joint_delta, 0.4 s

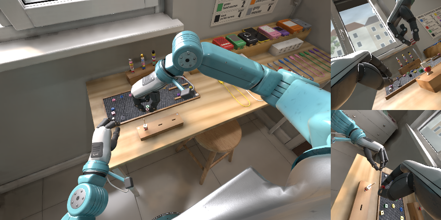R joints 55 46 -45 121 69 -74 -3, 460 -135 121, 0 0 -100, 49 87 0, 2, tips 15 35 125, 16 59 126, 7 45 63. L joints 12 16 -46 109 -59 -21 80, 484 -26 60, 64 -49 -59, -60 15 -78, 2, tips 15 -38 124, 21 -55 125, 4 -56 125. Torso joints 228. Base. Camera 166 -36 523, 52 -29 -80, -49 -87 0

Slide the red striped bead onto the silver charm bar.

R489480481533443494570499t501507498i501492497m500500500 L500500500500500500500501t500500500i500500500m500500500 B500500500
